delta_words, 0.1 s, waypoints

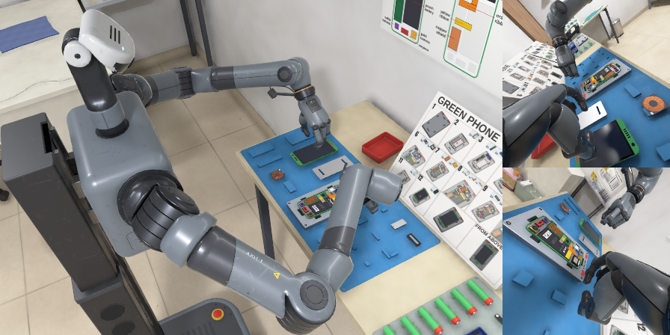R 217 939 812, 22 97 10, -26 -4 96, 4, tips 18 32 106, 25 60 107, 6 44 74, -13 40 66. L 93 895 1041, 0 100 0, -51 0 86, 22, tips 17 -19 108, 26 -73 110, 6 -44 75, -13 -40 67. Base. Camera 981, -7 69 72, 99 11 0

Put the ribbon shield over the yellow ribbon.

R right 59 down 10 near 38 tipaway 0 open 5t499497501i500504502m500500501r500500501 L right 0 tipaway 0 open 1t500501500i500501500m500500500r500500499 B500500500
